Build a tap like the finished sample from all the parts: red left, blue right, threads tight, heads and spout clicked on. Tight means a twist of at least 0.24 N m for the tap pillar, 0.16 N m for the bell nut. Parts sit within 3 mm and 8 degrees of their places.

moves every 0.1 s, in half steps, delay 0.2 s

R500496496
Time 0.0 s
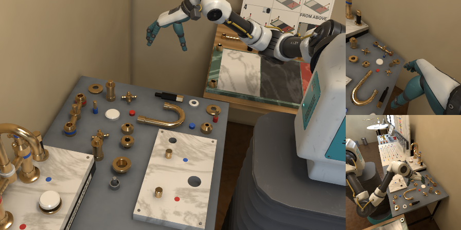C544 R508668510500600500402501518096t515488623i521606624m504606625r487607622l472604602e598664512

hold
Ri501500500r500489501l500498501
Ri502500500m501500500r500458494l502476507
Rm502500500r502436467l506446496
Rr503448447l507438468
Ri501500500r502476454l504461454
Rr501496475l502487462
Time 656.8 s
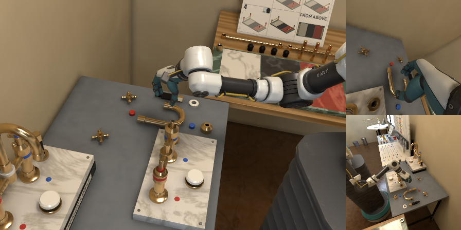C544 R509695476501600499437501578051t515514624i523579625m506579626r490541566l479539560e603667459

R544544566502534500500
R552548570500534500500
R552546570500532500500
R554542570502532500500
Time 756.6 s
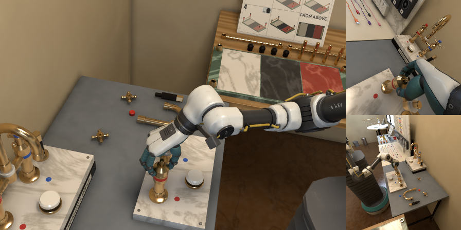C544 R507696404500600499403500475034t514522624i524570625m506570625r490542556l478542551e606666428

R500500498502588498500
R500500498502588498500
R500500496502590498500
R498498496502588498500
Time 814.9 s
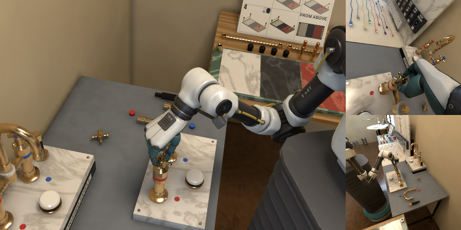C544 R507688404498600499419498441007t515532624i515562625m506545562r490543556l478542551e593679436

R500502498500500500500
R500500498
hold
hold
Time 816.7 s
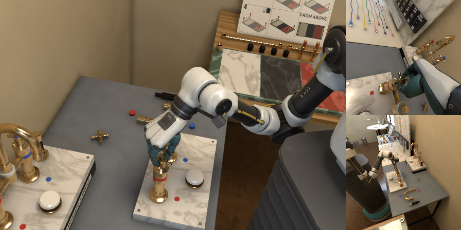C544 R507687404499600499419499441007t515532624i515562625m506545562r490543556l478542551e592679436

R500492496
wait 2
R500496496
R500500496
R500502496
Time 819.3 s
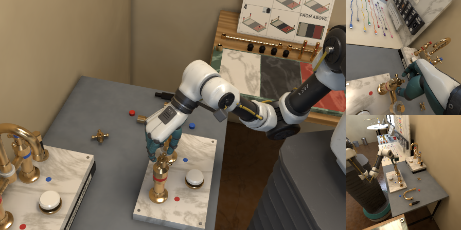C544 R507682404499600499419498441021t515522624i515571625m506544570r490541561l478540555e590678438

Rm500500501r500500502
Rr500500502
R500498496r500500502
hold
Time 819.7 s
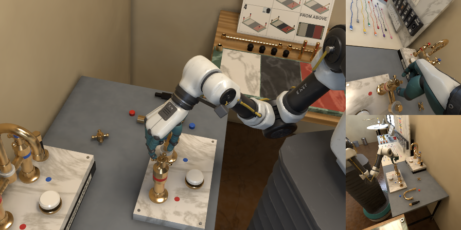C544 R507679404499600499419498441020t515522624i515571625m507543574r490540564l478539559e587677439

hold
hold
R492498502500502500500t500503500i500498500
R482498508t501509499i501493499m500500498r500500499l501501499
R464494518502504498500t500504500i500498500m500501500r499500500l501500500
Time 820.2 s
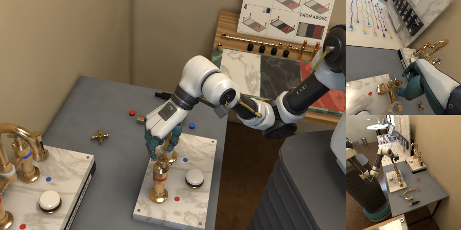C544 R507679404499600499419498441020t515522624i515571625m507543574r490540566l478539559e587677438

R448490528502504498500t500499500i500501500r500500501
R440494546502506498500i499503501r500500501l500500501
R440500564502508500500m500500501
R452506580500512500500
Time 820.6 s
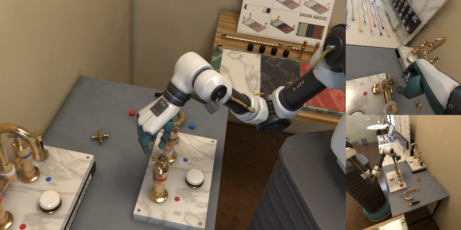C544 R501678408500600500418500443014t515527624i516568625m507544573r490540566l479539559e582674443

R466510588500512500500
R476512592500512502500
R478510590500512502500
R474514586500512502500
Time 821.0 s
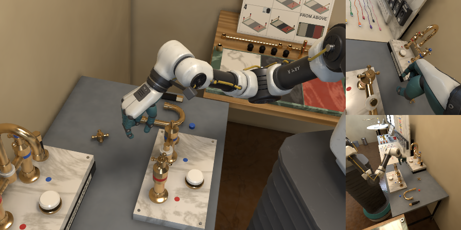C544 R490680423501600500414501449018t515524624i515570626m507544574r490540566l479539560e579662462

R472520584500512500500
R478528582500510500500
R484534580502510500500
R490540580502510502500
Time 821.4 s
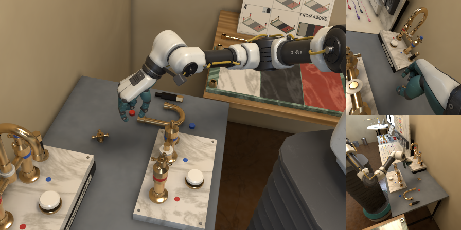C544 R485683441500600500410500456018t515524624i515570626m507544574r490540566l479539560e581647477

R490546580500510502500
R492548580500508500500
R492546580500508500500
R490548580502510500500
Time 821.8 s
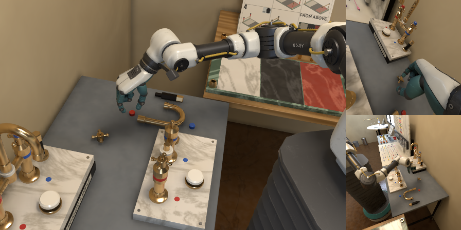C544 R483692457500600500408500462018t515524624i515570626m507544574r490540566l479539560e583640482

R490548580502510500500
R490550578500510500500
R492552576500508502500
R498560572500508502500
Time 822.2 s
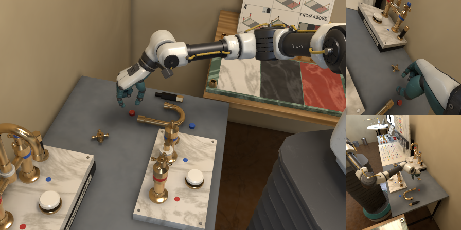C544 R481702474501600500405501468018t515524624i515570626m507544574r490540566l479539560e582642481

R504564566502506502500
R506562552502506502500
R506554538
R506540518500502502500
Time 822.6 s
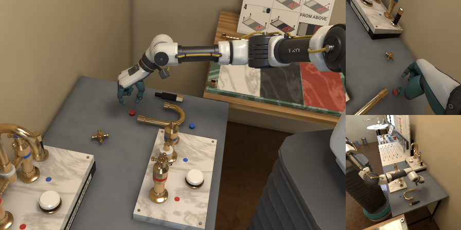C544 R480714489500600499404500473018t515524624i515570626m507544574r490540566l479539560e578647476

R504526506
hold
R502500498
hold
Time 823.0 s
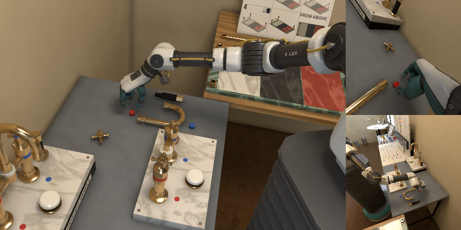C544 R480723494499600499403499474018t515524624i515570626m507544574r490540566l479539560e573650472

hold
R502496498
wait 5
R502494496
hold
R504494498
hold
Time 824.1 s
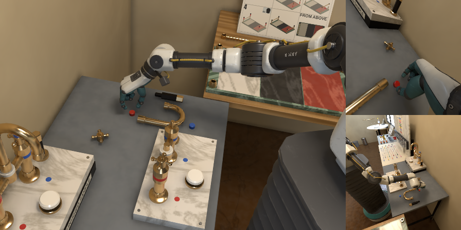C544 R480724494499600499403499474018t515524624i515570626m507544574r490540566l479539560e573651471

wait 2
R502500498i500499500
R502504500
R502510500
R502516500
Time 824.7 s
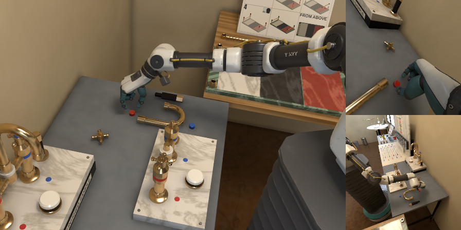C544 R481724495499600499403499474018t515524624i515570626m507544574r490540566l479539560e573651472

R502522500
R502522498
R502516496
R502508496
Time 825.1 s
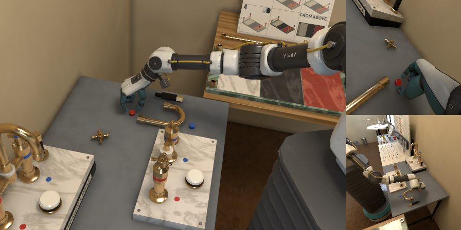C544 R481727495499600499403499474018t515524624i515569626m507544574r490540566l479539560e571652469

R502502498
hold
hold
hold
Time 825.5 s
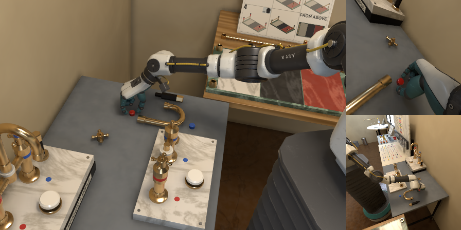C544 R481731495499600499403499474018t515524624i515569626m507544574r490540566l479539560e569653467

hold
R502496496
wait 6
R502498498
hold
hold
R502498496
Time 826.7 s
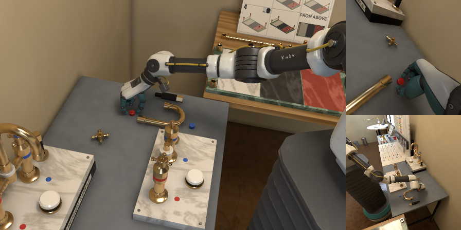C544 R481731495499600499403499474018t516524624i515569626m507544574r490540566l479539560e568653467

Rt499501501
hold
Rt499501500
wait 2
Rt500506500i500494500
hold
Ri500494500
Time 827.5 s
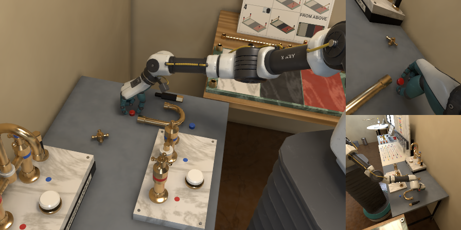C544 R481731495499600499403499474018t515524625i515569626m507544574r490540566l479539560e568653467

Rt500507499i501494499
Rt500507499i501494500
Rt500507499i501494500
Ri500496499
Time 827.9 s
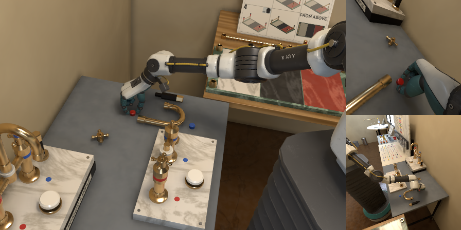C544 R481731495499600500403499474012t515527625i515563626m507544574r490540566l479539560e568653467

Rt501510497i501492497m500500497r500500497l500500498
Rt501513496i501491496l501500497
Rm500500497r500500497
Rt501514497i502489497m500500497r500500497l501501497
Rm500500497r500500497
